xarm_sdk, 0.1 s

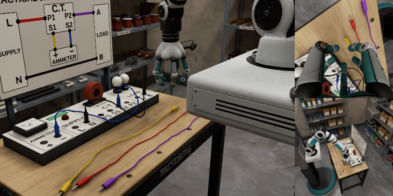R 498 -195 917, 0 -2 -100, -23 97 -2, 49, tips 0 -33 146, 31 -10 146, 19 26 147, -19 26 146, -31 -10 146. Base. Camera -137 677 1267, 61 -71 -36, -76 -65 -1
arm.set_servo_cartesian([497.9, -194.6, 917.3, -178.8, -0.2, -166.4])
arm.set_gripper_position(262)
arm.move_thumb(0.0, -32.8, 146.1)
arm.move_index(30.6, -10.1, 146.4)
arm.move_middle(18.9, 26.2, 146.5)
arm.move_ring(-18.7, 25.9, 146.3)
arm.move_little(-31.3, -10.3, 146.2)
base.move(0.0, 0.0, 0.0)

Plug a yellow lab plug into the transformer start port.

arm.set_servo_cartesian([481.2, -195.7, 881.6, -175.5, -0.1, -169.9])
arm.set_gripper_position(264)
arm.move_thumb(0.0, -33.3, 146.3)
arm.move_index(31.0, -9.6, 146.4)
arm.move_middle(19.0, 26.2, 145.9)
arm.move_ring(-18.8, 26.0, 146.3)
arm.move_little(-31.4, -10.4, 146.1)
base.move(0.1, 0.0, 0.0)
